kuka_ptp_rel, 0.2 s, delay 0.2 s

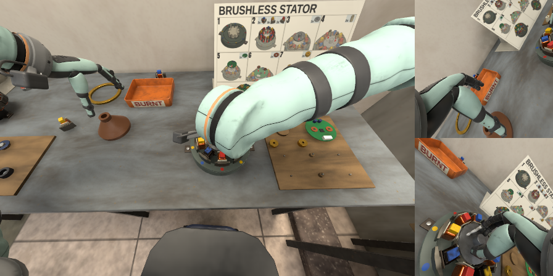R joints 120 43 -83 130 108 -115 157, 427 -13 917, 0 0 -100, 99 -10 0, 32, tips 13 17 105, 20 61 105, 5 62 105. L joints 55 68 4 129 127 -134 89, 463 268 1003, 0 0 -100, -97 26 0, 81, tips 13 10 103, 18 -89 104, 3 -90 105. Torso joints 137. Base. Head 3 41. Camera 216 6 1229, 54 4 -84, 6 -100 -2

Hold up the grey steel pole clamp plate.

R: GRIP(21.0)
R: SET_thumb({thumb_x 0.0, thumb_y 2.9, thumb_z 0.0})
R: SET_index({index_x 0.0, index_y -2.5, index_z 0.0})
R: SET_middle({middle_x 0.0, middle_y -2.5, middle_z 0.0})
